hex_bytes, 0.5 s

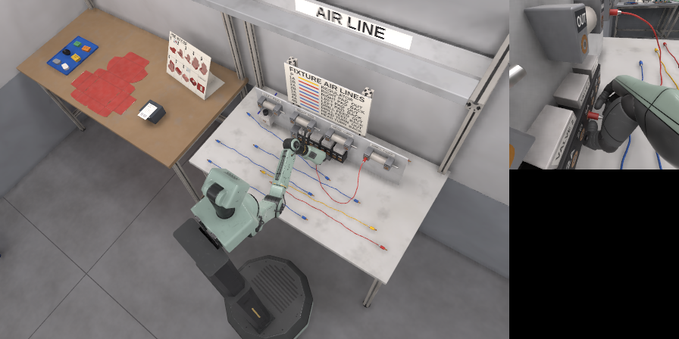R 100 1878 1167, 24 81 53, 77 17 -62, 16, tips 22 31 128, 23 80 130, 8 52 86, -14 48 77. Base. Camera 1925, -13 86 50, 99 15 0

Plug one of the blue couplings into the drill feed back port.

8118017BF800800800E0F80E80F7F98097E47F98007FF80E80080080E800800800
